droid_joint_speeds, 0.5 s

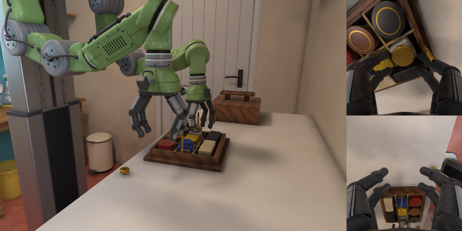R joints 7 -1 61 54 118 150 -72, 534 -252 149, 0 0 -100, -100 -6 0, 61, tips 19 -38 146, 18 38 147, -18 37 147, -18 -38 146. L joints -16 2 45 58 138 124 36, 546 60 71, 9 -5 -99, 45 89 -1, 57, tips 18 36 146, 18 -37 146, -18 -35 146, -18 35 146. Torso joints 848. Base. Camera 763 -740 333, -36 90 -26, 93 37 0

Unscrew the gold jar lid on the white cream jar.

[0.00, 0.00, 0.00, 0.00, 0.00, 0.00, 0.00, 0.52, 0.000, 0.000, 0.000, 0.000, 0.000, 0.000, 0.000, 0.000, 0.000, 0.000, 0.000, 0.000, 0.00, -0.02, 0.04, -0.03, 0.05, -0.02, -0.42, 0.57, 0.000, 0.000, 0.000, 0.000, 0.000, 0.000, 0.000, 0.000, 0.000, 0.000, 0.000, 0.000, 0.000, 0.000, 0.000, 0.000]
